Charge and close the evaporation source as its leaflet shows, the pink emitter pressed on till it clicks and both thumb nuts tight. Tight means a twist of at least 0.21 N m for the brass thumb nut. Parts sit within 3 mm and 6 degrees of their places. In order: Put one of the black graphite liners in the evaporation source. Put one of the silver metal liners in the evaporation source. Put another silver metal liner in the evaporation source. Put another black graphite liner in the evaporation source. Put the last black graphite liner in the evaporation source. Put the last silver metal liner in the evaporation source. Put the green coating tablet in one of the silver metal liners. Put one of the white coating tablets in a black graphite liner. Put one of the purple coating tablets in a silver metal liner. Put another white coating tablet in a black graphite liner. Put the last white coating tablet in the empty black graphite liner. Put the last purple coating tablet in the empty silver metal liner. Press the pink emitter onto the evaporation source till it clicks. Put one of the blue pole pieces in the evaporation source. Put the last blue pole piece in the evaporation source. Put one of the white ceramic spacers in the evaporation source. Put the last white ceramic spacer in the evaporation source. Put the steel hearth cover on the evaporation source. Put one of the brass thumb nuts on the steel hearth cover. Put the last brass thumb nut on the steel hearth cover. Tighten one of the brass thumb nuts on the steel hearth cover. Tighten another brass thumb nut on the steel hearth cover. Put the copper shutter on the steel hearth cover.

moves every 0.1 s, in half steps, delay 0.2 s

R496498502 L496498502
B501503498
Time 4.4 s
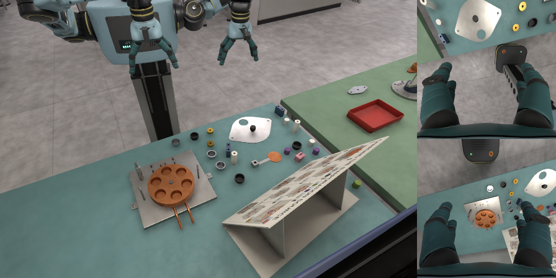C546 R456587416500600500598500519112t519434631i519566631m481566631r481434631e381545429 L525606458500600500402500481112t519566631i519434631m481434631r481566631e542560532

B504509493
R501500502 L501500502 B507518486
B511528478
B515536472
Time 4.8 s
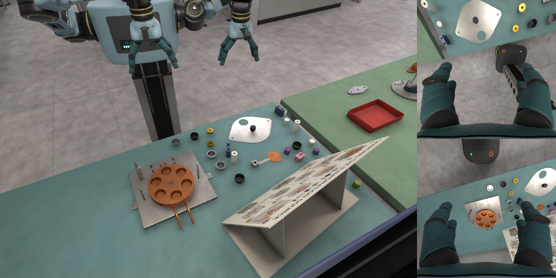C546 R457587414500600500599500516112t519434631i519566631m481566631r481434631e384546429 L528605454500600500401500484112t519566631i519434631m481434631r481566631e546560528

B518543467
B520548463
B522551459
B524554457
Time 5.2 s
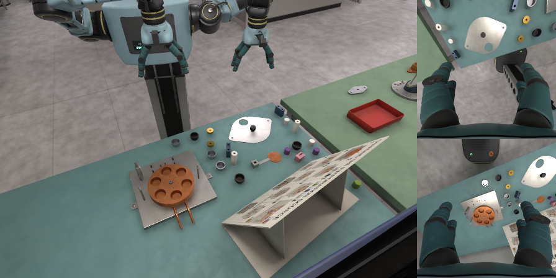C546 R469587406500600500600500505112t519434631i519566631m481566631r481434631e395546429 L543606438500600500400500495112t519566631i519434631m481434631r481566631e567560512

B524555457
B523554458
B522552459
B521548462
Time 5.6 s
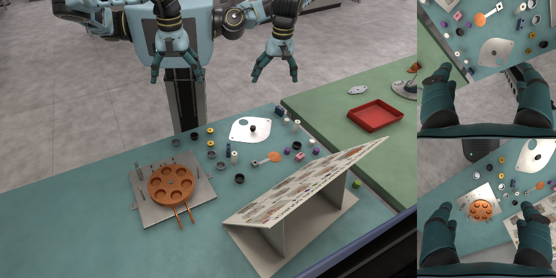C546 R478588395500600500600500494112t519434631i519566631m481566631r481434631e409546427 L556606419500600500400500506112t519566631i519434631m481434631r481566631e590560486

B518543467
B515536472
B512528478
B508519485
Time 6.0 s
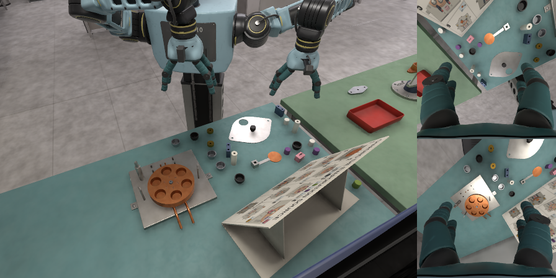C546 R486588385500600500599500483112t519434631i519566631m481566631r481434631e420545424 L566606400500600500401500517112t519566631i519434631m481434631r481566631e607560464

B504510492
hold
hold
hold
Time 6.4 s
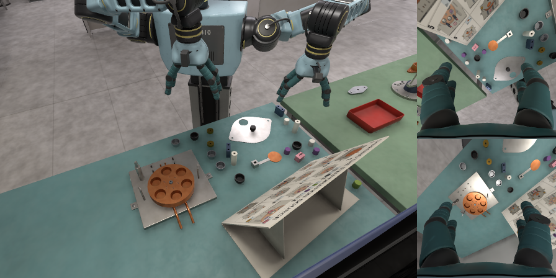C546 R488587382500600500598500480112t519434631i519566631m481566631r481434631e423545422 L568606395500600500402500520112t519566631i519434631m481434631r481566631e611560457

hold
hold
hold
hold
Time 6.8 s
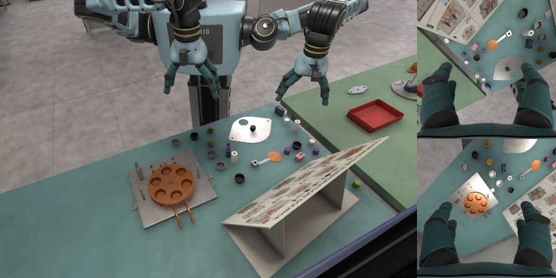C546 R488587382500600500598500480112t519434631i519566631m481566631r481434631e424546422 L568606395500600500402500520112t519566631i519434631m481434631r481566631e611560457

hold
L497498504
L499502503
L500508500500496504500e504516495
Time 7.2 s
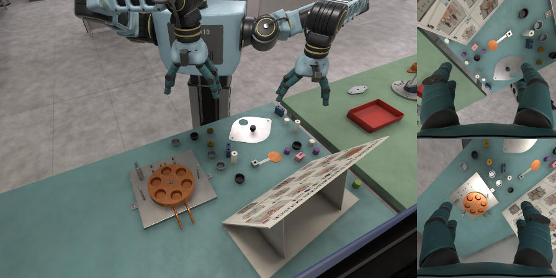C546 R488587382500600500598500480112t519434631i519566631m481566631r481434631e424545422 L568606395500600500402500520112t519566631i519434631m481434631r481566631e611560457

L498518496499494507500e512536492
L494528492501492511500e518558482
L487538488502492513500e517570471
L476546483503494510500e516580456
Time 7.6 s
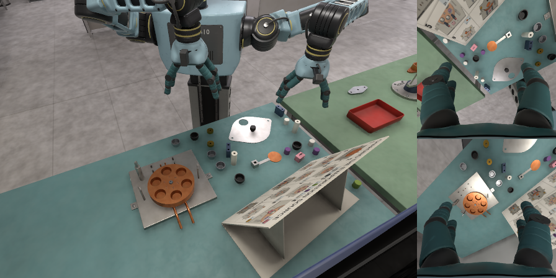C546 R488587382500600500598500480112t519434631i519566631m481566631r481434631e424546422 L568608394496600500401496517112t519566631i519434631m481434631r481566631e612565457

L464548478502498508500e508578442
L453544474501502502500e502566429
L448538473500506496500e494548422
L449530474497508490500e490532422
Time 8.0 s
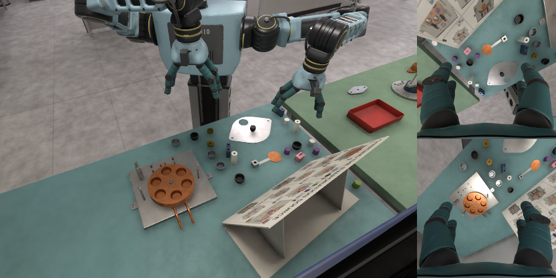C546 R488587382500600500598500480112t519434631i519566631m481566631r481434631e424545422 L563616391491600502401491514112t519566631i519434631m481434631r481566631e614577449

L457522477496508488500e485518431
L466514481495506487500e485510445
L478506487496504488500e488504459
L487502493e493502477
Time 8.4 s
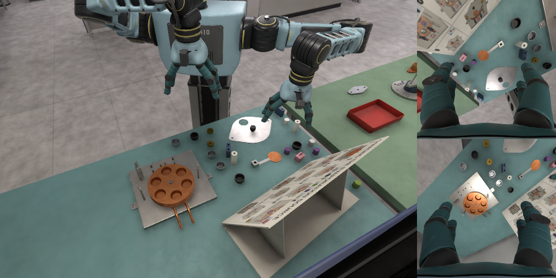C546 R488587382500600500598500480112t519434631i519566631m481566631r481434631e424545422 L556620386497600501402497518112t519566631i519434631m481434631r481566631e612581437

Le497500490
hold
hold
hold
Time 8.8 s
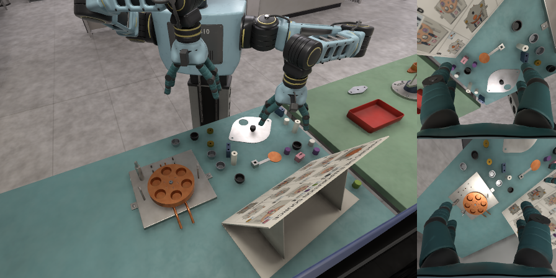C546 R488587382500600500598500480112t519434631i519566631m481566631r481434631e423545422 L555621385500600500402500519112t519566631i519434631m481434631r481566631e611581434

hold
L497498504
L496498506
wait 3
L496502500t500499500i500501500m500501500r500499500
L481518494t500488500i500512500m500512500r500488500
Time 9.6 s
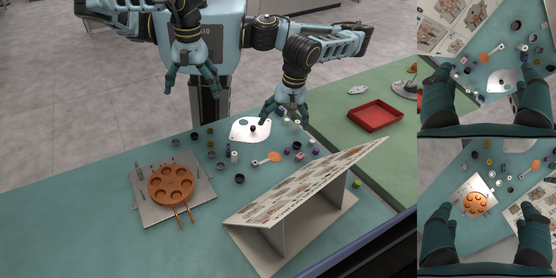C546 R488587382500600500598500480112t519434631i519566631m481566631r481434631e423545422 L555621386500600500402500519112t519566631i519434631m481434631r481566631e611581434

L465540484
L445564472500498500500t500489500i500511500m500511500r500489500
L430584464t500489500i500511500m500511500r500489500
L421596459498498501500t500489500i500511500m500511500r500489500
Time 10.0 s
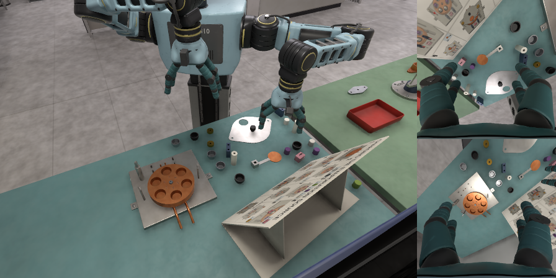C546 R488587382500600500598500480112t519434631i519566631m481566631r481434631e423545422 L550626383500600501402500519092t519554631i519445631m481445631r481555631e609583429

L417600457498498501500t500489500i500511500m500511500r500489500
L416602458t500489500i500511500m500511500r500489500
L416602460498498501500t500489500i500511500m500511500r500489500
L419606460496496500500t500489500i500511500m500511500r500489500
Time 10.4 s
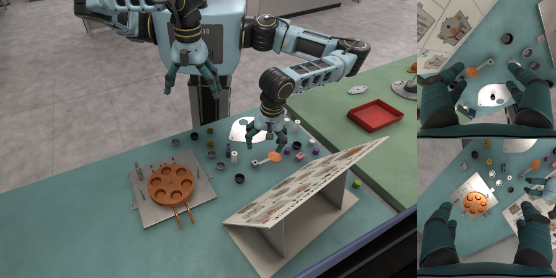C546 R488587382500600500598500480112t519434631i519566631m481566631r481434631e423545422 L538642376500600502402500518066t519540631i519458631m481458631r481542632e602590416

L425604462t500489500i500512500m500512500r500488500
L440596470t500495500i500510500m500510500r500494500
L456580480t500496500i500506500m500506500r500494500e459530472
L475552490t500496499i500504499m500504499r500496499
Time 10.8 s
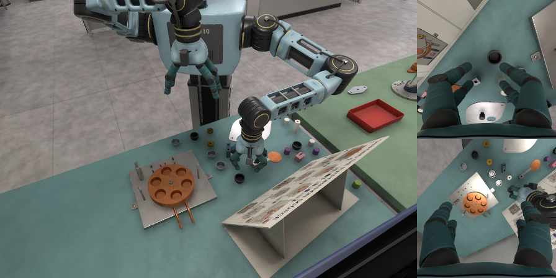C546 R488587382500600500598500480112t519434631i519566631m481566631r481434631e424545422 L526659369501600501401500516040t519527632i519471632m481471632r481530632e591598407

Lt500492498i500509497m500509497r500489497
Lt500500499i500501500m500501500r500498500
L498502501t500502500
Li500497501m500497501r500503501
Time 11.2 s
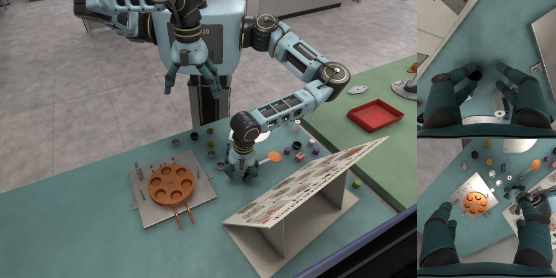C546 R488587382500600500598500480112t519434631i519566631m481566631r481434631e424545422 L523665368500600500401500516030t519523630i519477630m481477630r481523631e588600405

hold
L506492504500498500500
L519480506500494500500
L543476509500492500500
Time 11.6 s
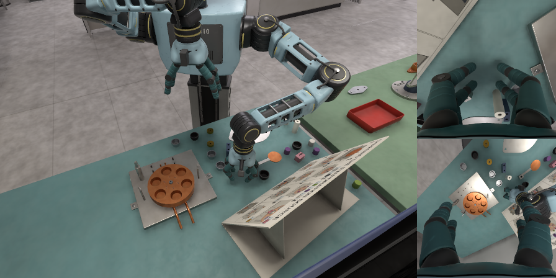C546 R488587382500600500598500480112t519434631i519566631m481566631r481434631e424545422 L523666367500600500401500516034t519525631i519475631m481475631r481525631e589600405

L569482512500490500500
L579498514500488500500
L567514513500490500500
L545520509500492500500
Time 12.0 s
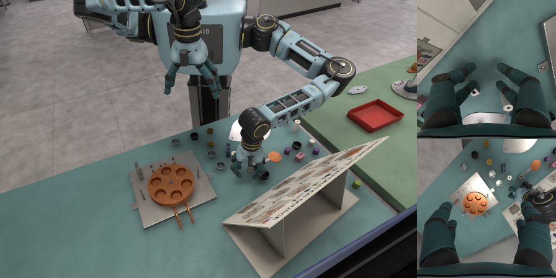C546 R488587382500600500598500480112t519434631i519566631m481566631r481434631e424545422 L532663369500600500401500511034t519525631i519475631m481475631r481526631e595597411

L523516506
hold
hold
hold
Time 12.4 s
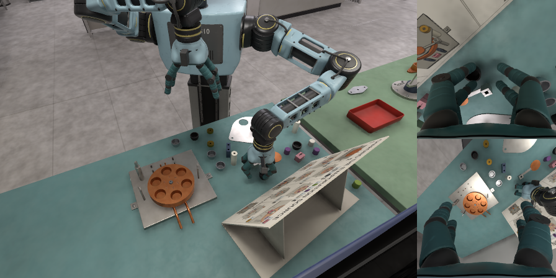C546 R488587382500600500598500480112t519434631i519566631m481566631r481434631e423545422 L538666370500600500400500507034t519525631i519475631m481475631r481526631e599596414

hold
L512490505500494500500
L525482505500490500500
L535490507500486500500
L538504508500486500500
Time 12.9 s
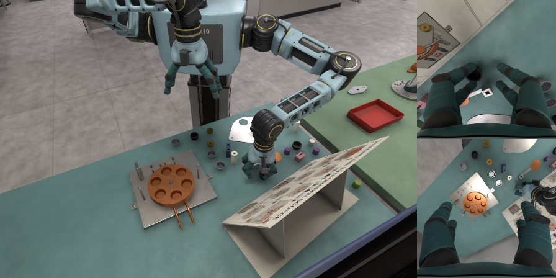C546 R488587382500600500598500480112t519434631i519566631m481566631r481434631e423545422 L539665370500600500400500506034t519525631i519475631m481475631r481526631e600596416

L527510509
L514508506
hold
hold
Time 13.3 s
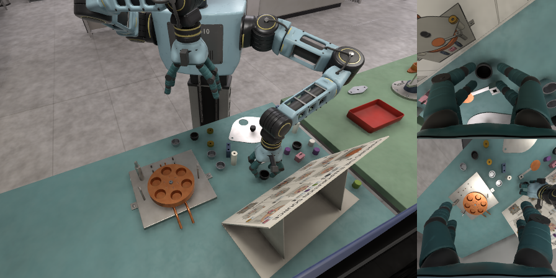C546 R488587382500600500598500480112t519434631i519566631m481566631r481434631e423545422 L544665371499600500400499499034t519525631i519475631m481475631r481526631e602594419

hold
hold
L499516503499498498500t500489501i500511500m500511500r500488500
L501530502t500498500i500505499m500505499r500495499
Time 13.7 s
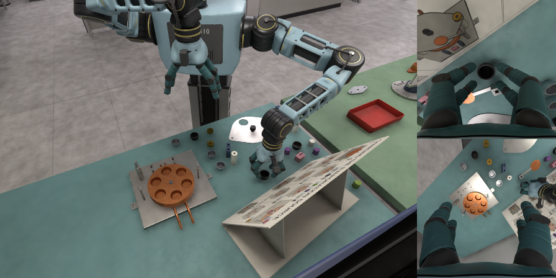C546 R488587382500600500598500480112t519434631i519566631m481566631r481434631e423545422 L545666371500600500400500499034t519525631i519475631m481475631r481525631e603594419

L500530500t500497500i500504500m500504500r500496500
L498518501t500495500i500505500m500505500r500495500
Lt500495500i500504500m500504500r500496500
Lt500495500i500505500m500505500r500495500
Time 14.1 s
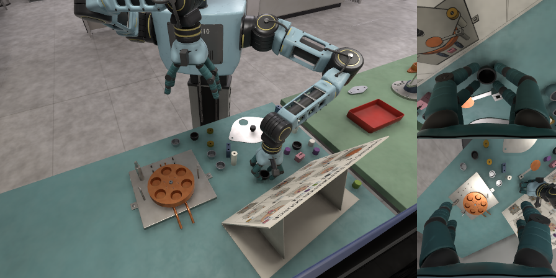C546 R488587382500600500598500480112t519434631i519566631m481566631r481434631e423545422 L545670371500600500400500498019t519517631i519482631m481482631r481518631e602596418

Lt500498498i500504498m500505498r500495498
Lt500495497i500509496m500510496r500490496
Lt500492497i500513495m500514495r500487495
Lm500513495r500487495
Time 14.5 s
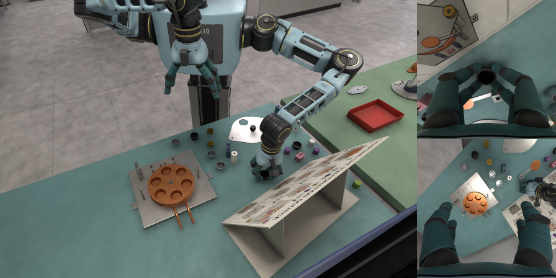C546 R488587382500600500598500480112t519434631i519566631m481566631r481434631e423545422 L545670371500600500400500498013t519515630i519486630m481484631r481515631e602596418

L499498503t500493498i500511496
Lm500511495r500488495
R492508511t500512500i500488500m500488500r500512500 L497486504i500511496
R481526523 L495466503i500511495r500487494
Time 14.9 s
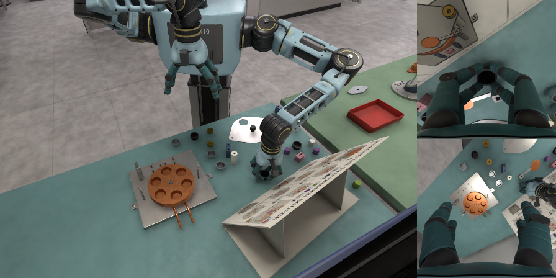C546 R488587382500600500598500480112t519434631i519566631m481566631r481434631e423545422 L545670371500600500400500498009t519513630i519488630m481487630r481514630e602596418

R465548538t500511499i500489499m500489499r500511499 L476440501m500512495
R451568554t500510499i500490499m500490499r500510499 L451420500t499494497
R441582564t500512500i500489500m500489500r500511500e417518513 L421412500
R434588569t500513500i500488500m500488500r500512500e417520518 L399418500
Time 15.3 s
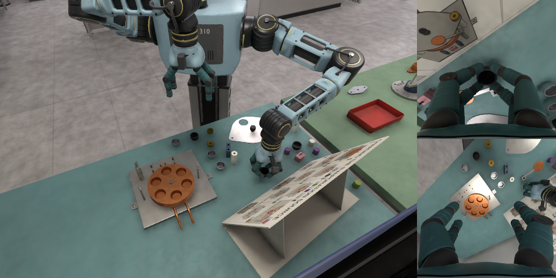C546 R484594387500600500598500480087t519449631i519552631m481552631r481448631e416547423 L542663371500600499400500498009t519513629i519488630m481487630r481514630e601595417

R433592572t500513500i500488500m500488500r500512500e419522521 L383428499
R434592574t500512500i500488500m500488500r500512500 L374440499
R436594573t500512500i500488500m500488500r500512500 L368448500e404504421
R436594573t500505500i500488500m500488500r500512500 L363454500e394498424
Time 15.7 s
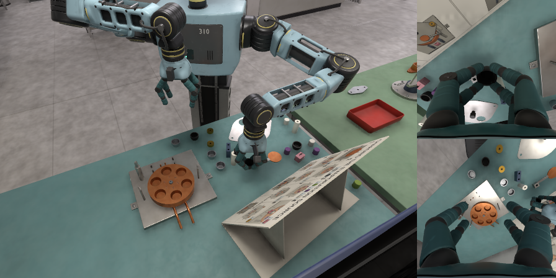C546 R473609397500600499598500480057t519465631i519538631m481538631r481462631e402550426 L525651370500600500400500498009t519513629i519488629m481487630r481514630e592596407

R437594570t500505500i500495500m500495500r500505500 L361462501
R441596568t500503500i500495500m500495500r500505500 L361468501
R449590559t500504499i500495499m500495499r500505499 L361476501
R463580546t500509497i500485496m500485496r500515496 L360488499
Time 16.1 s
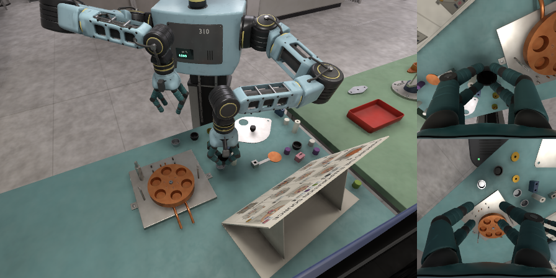C546 R463624408500600499598500480040t519473631i519529631m481529631r481471631e391555430 L503644370501600500400501498008t519513629i519488629m481487630r481514630e574596395

R477560530t500503500i500495499m500495499r500505499e482520505 L365510499
R489534517t500498501i500502501m500502501r500498501 L377536500
L402558501499502503500
R500504504 L436572501
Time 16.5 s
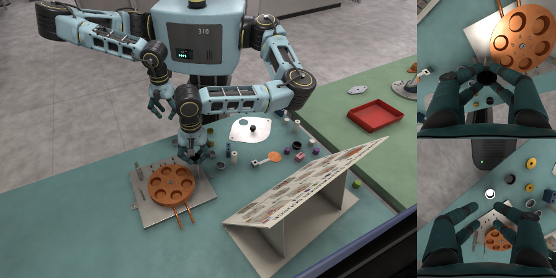C546 R458635414500600500598500480028t519477630i519521630m481521630r481479630e387559431 L480645369501600501400501498008t519513629i519488629m481487630r481514630e553596389

L467570501
L487562502
L498544501
L503526501
